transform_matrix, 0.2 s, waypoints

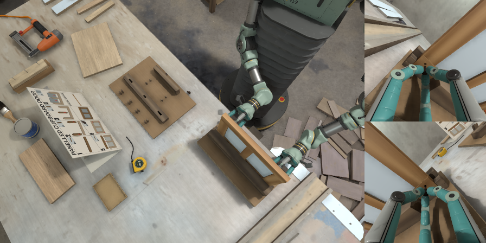R 589 9 89, 97 -24 -8, -13 -22 -97, 7, tips 0 -10 146, 11 6 146, -10 6 146. L 662 293 88, 97 -24 -7, 0 -25 97, 7, tips 0 11 146, 11 -6 146, -10 -5 146. Base. Camera 983 67 1157, -25 -23 -94, -58 81 -4
right matrix: -0.211 -0.130 0.969 0.589 -0.946 -0.222 -0.236 0.009 0.246 -0.966 -0.076 0.089; gripper: 0.007; thumb: 0.000 -0.010 0.146; index: 0.011 0.006 0.146; middle: -0.010 0.006 0.146
left matrix: 0.253 0.003 0.967 0.662 0.937 -0.248 -0.245 0.293 0.239 0.969 -0.066 0.088; gripper: 0.007; thumb: 0.000 0.011 0.146; index: 0.011 -0.006 0.146; middle: -0.010 -0.005 0.146
base: 0.000 0.000 0.000

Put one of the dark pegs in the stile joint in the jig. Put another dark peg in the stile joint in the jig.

right matrix: -0.218 -0.130 0.967 0.593 -0.946 -0.217 -0.242 0.009 0.241 -0.968 -0.075 0.088; gripper: 0.000; thumb: 0.001 0.005 0.138; index: -0.007 -0.005 0.134; middle: 0.008 -0.004 0.134
left matrix: 0.243 0.003 0.970 0.667 0.942 -0.238 -0.235 0.293 0.231 0.971 -0.060 0.089; gripper: 0.000; thumb: 0.000 -0.002 0.139; index: -0.006 0.004 0.134; middle: 0.009 0.005 0.133
base: 0.000 0.000 0.001
